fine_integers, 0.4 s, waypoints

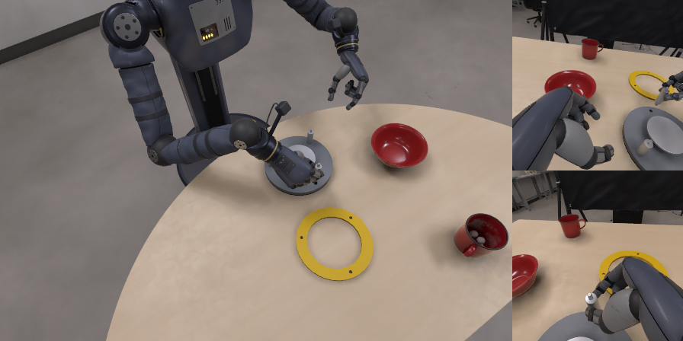R 577 -10 99, 7 66 -75, 100 -9 2, 6, tips 15 31 124, 16 59 125, 7 45 62, -10 42 56, -22 42 51. L 455 186 124, 17 -67 -73, -97 -24 0, 27, tips 15 -17 125, 15 -75 125, 6 -44 74, -10 -40 66, -21 -39 60. Base. Camera 874 -360 815, -46 27 -85, 58 81 -7
57741,-1007,9894,-18972,-17359,-7313,576,1513,3127,12382,1573,5865,12528,656,4541,6237,-966,4203,5615,-2190,4203,5068,45463,18643,12383,20178,-15753,8029,2714,1542,-1732,12481,1480,-7541,12539,643,-4352,7446,-971,-4036,6643,-2118,-3919,5968,0,0,0

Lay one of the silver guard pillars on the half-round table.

63782,-6589,8744,-19985,-21333,-4687,0,1689,4572,11897,1865,4427,11976,652,4540,6220,-986,4179,5642,-2158,4206,5054,45326,9803,11147,20193,-15743,8020,2662,1523,-1678,12460,1513,-7588,12587,641,-4353,7456,-975,-4046,6648,-2060,-3876,5965,16,1,3
